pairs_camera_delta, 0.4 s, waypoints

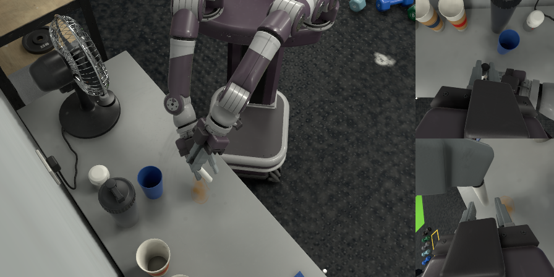R -3 100 1328, 38 92 10, -91 35 20, 45. L -37 66 1235, -46 74 49, -46 -67 58, 16. Camera 1286, -2 -51 -86

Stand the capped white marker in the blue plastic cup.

R: position x=-22 y=-62 z=+8 rotation rx=+0.7 ry=+0.7 rz=+0.9 | L: position x=-33 y=-17 z=-25 rotation rx=-2.4 ry=-5.8 rz=+0.1 grip=-16
